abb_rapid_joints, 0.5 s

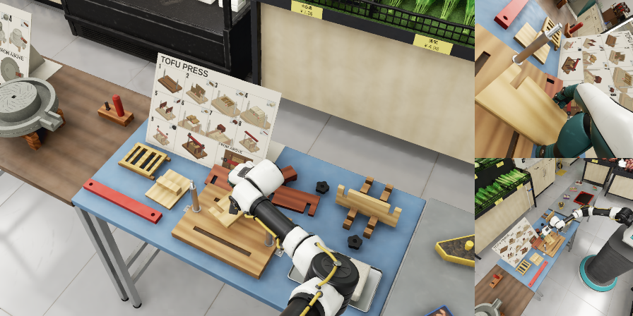R joints -1 67 81 57 -45 -7, 428 -660 89, -1 -26 -97, 100 -3 0, 72, tips 15 4 125, 23 91 126, 6 91 125, -10 43 56, -22 41 51. Torso joints 357. Base. Camera -168 -71 1228, 47 -44 -76, -72 -69 -4
MoveAbsJ [-1.2,66.9,80.6,56.8,-45.2,-7.1], vmax, fine, tool0;
g_MoveTo 72.0;
Set_thumb [15.3,3.9,124.6];
Set_index [23.4,91.1,125.9];
Set_middle [6.4,90.9,125.1];
Set_ring [-9.8,43.3,55.8];
Set_little [-21.7,41.3,51.2];
Set_torso [357.0];
Set_base [0.0,0.0,0.0];

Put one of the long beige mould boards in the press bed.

MoveAbsJ [-7.5,76.0,83.6,94.2,-42.6,-50.2], vmax, fine, tool0;
g_MoveTo 57.6;
Set_thumb [16.8,35.0,121.8];
Set_index [22.5,76.3,125.9];
Set_middle [5.5,73.2,122.3];
Set_ring [-10.0,42.7,55.9];
Set_little [-20.9,40.5,52.0];
